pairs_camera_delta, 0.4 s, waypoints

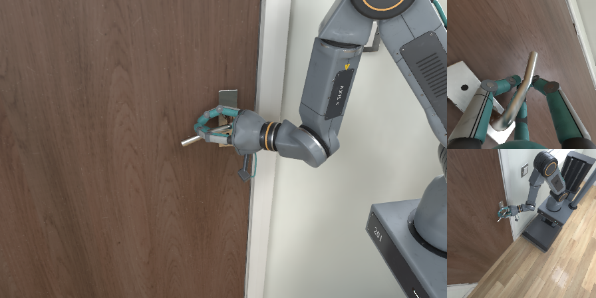R -44 -49 982, -87 -14 47, -34 -52 -78, 4, tips 0 -10 146, 7 7 147, -9 5 147. Camera 1532, 1 -82 -57

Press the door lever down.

position x=+9 y=+20 z=+9 rotation rx=+3.7 ry=+5.4 rz=-11.6 grip=+1 thumb thumb_x=+0 thumb_y=+0 thumb_z=+0 index index_x=+1 index_y=-16 index_z=-4 middle middle_x=+0 middle_y=+0 middle_z=+0
